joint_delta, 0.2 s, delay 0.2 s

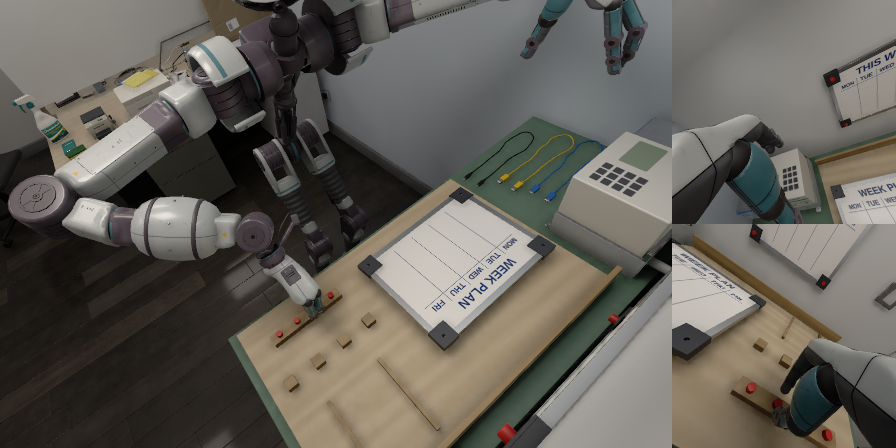R joints 112 82 -113 135 36 -56 71, 543 -332 60, -1 0 -100, 100 0 -1, 12, tips 22 35 153, 23 81 155, 8 54 93. L joints 126 49 -66 104 70 -105 62, 721 244 520, 0 0 -100, -97 -26 0, 119, tips 22 14 152, 30 -130 154, 6 -130 154. Torso joints 472. Base. Camera 1022 -424 891, -59 27 -76, 59 79 -18

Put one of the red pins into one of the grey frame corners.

R485494497495479507515499t500500500i500500499m500500500 B500500500
